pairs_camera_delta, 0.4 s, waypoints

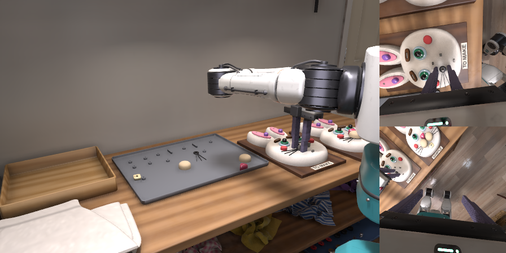R 676 -138 790, 3 94 33, 89 12 -43, 128. L 394 72 1037, 3 94 33, 48 27 -84, 29. Base. Camera 1238, -3 -94 -33

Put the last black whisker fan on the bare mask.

R: position x=+0 y=+0 z=+0 | L: position x=-21 y=-35 z=-8 rotation rx=+0.3 ry=+4.1 rz=+1.9 | base forward=+0 left=+0 turn_left=+0.0
